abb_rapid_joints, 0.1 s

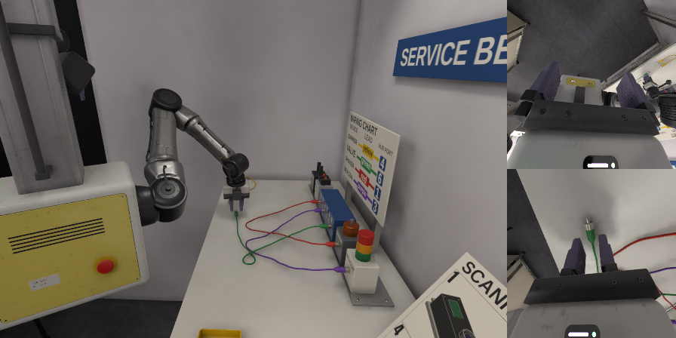R joints 127 7 101 143 -95 -57 -125, 172 -507 907, 13 -5 -99, -37 -93 0, 25. L joints 148 3 -114 60 148 -106 53, 448 -9 1310, 0 0 -100, 0 -100 0, 94. Torso joints 198. Base. Camera -691 -115 1401, 83 -45 -34, -48 -88 0
T_ROB_R: MoveAbsJ [126.8,7.4,100.9,142.6,-95.3,-56.7,-124.8], vmax, fine, tool0;
T_ROB_R: g_MoveTo 24.7;
T_ROB_L: MoveAbsJ [147.9,2.7,-113.7,59.6,148.4,-106.0,52.6], vmax, fine, tool0;
T_ROB_L: g_MoveTo 94.0;
Set_torso [197.9];
Set_base [0.0,0.0,0.0];

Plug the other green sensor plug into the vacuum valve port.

T_ROB_R: MoveAbsJ [125.2,9.9,104.4,143.0,-89.6,-55.8,-128.3], vmax, fine, tool0;
Set_base [-0.1,0.1,0.0];
